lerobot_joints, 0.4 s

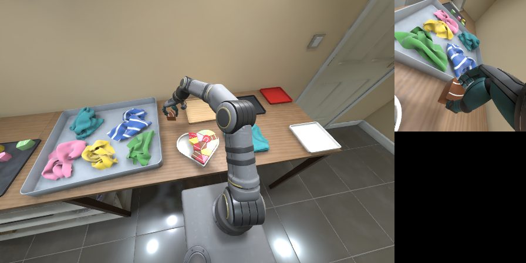R joints 6 40 26 73 19 51 -69, 565 195 152, 0 0 -100, 33 94 0, 39, tips 13 12 105, 18 64 105, 4 62 105. Torso joints 563. Base. Head -10 52. Camera 14 146 678, 61 -11 -79, -17 -98 0
{"j1.pos": 6.1, "j2.pos": 40.4, "j3.pos": 26.1, "j4.pos": 72.9, "j5.pos": 18.8, "j6.pos": 50.8, "j7.pos": -68.6, "grip.pos": 48, "thumb_x.pos": 13.0, "thumb_y.pos": 12.2, "thumb_z.pos": 104.6, "index_x.pos": 18.0, "index_y.pos": 64.3, "index_z.pos": 105.3, "middle_x.pos": 3.7, "middle_y.pos": 62.4, "middle_z.pos": 105.4, "t1.pos": 562.6, "forward.pos": 0.0, "left.pos": 0.0, "turn_left.pos": 0.0, "pan.pos": -10.1, "tilt.pos": 51.9}

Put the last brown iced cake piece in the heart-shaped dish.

{"j1.pos": 8.8, "j2.pos": 46.6, "j3.pos": 30.2, "j4.pos": 65.6, "j5.pos": 16.5, "j6.pos": 64.9, "j7.pos": -84.4, "grip.pos": 29, "thumb_x.pos": 12.0, "thumb_y.pos": 18.2, "thumb_z.pos": 103.6, "index_x.pos": 17.8, "index_y.pos": 60.6, "index_z.pos": 104.3, "middle_x.pos": 3.7, "middle_y.pos": 61.1, "middle_z.pos": 105.1, "t1.pos": 562.6, "forward.pos": 0.0, "left.pos": 0.0, "turn_left.pos": 0.0, "pan.pos": -10.1, "tilt.pos": 51.9}
